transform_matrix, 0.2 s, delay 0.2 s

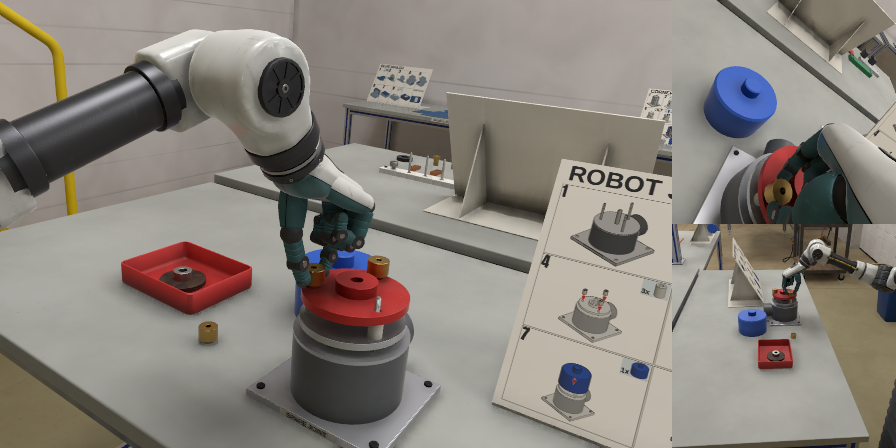R 495 -586 152, 0 0 -100, 100 -6 0, 9, tips 13 31 124, 15 64 125, 7 45 62, -10 42 56, -22 42 51. Base. Camera 80 -902 387, 77 54 -33, 60 -80 8
matrix: 0.061 0.998 -0.005 0.495 0.998 -0.061 -0.001 -0.586 -0.002 -0.005 -1.000 0.152; gripper: 0.009; thumb: 0.013 0.031 0.124; index: 0.015 0.064 0.125; middle: 0.007 0.045 0.062; ring: -0.010 0.042 0.056; little: -0.022 0.042 0.051
base: 0.000 0.000 0.000

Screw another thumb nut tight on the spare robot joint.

matrix: 0.265 0.964 0.002 0.495 0.964 -0.265 0.003 -0.585 0.003 0.001 -1.000 0.152; gripper: 0.000; thumb: 0.017 0.045 0.120; index: 0.017 0.052 0.121; middle: 0.007 0.045 0.063; ring: -0.011 0.043 0.056; little: -0.021 0.041 0.051
